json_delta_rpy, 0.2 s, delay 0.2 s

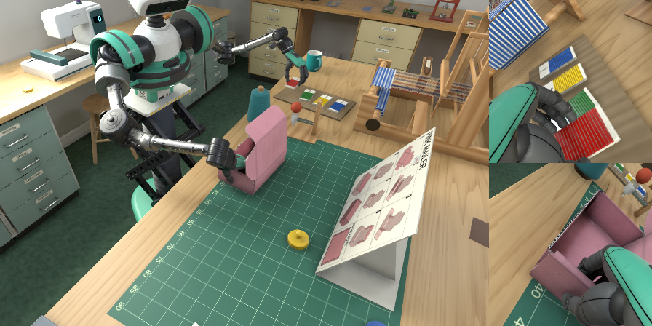R 557 -259 909, -1 0 -100, -11 99 0, 3, tips 15 50 122, 19 68 125, 4 67 125, -12 65 121, -28 88 110. L 445 442 951, 3 -6 -100, -100 2 -3, 45, tips 15 -16 124, 21 -76 125, 4 -76 125, -13 -75 121, -27 -73 109. Base. Camera 979 -888 1615, -39 66 -64, 85 53 3

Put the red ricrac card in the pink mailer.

{"right": {"grip": 0.00}, "left": {"position": {"x": 19.7, "y": -21.4, "z": 27.3}, "rotation": {"roll": -0.1, "pitch": -2.7, "yaw": 0.5}, "grip": 0.32}}
